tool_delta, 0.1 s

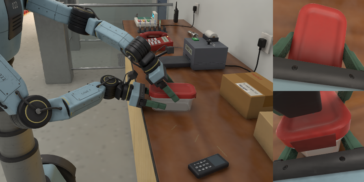R 98 457 824, 97 24 -5, -5 -1 -100, 78. L 139 417 822, 65 76 -2, -5 1 -100, 97. Camera 485, 0 45 89, 100 0 0

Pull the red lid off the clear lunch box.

R500500499500500500490 L515496482500500500490
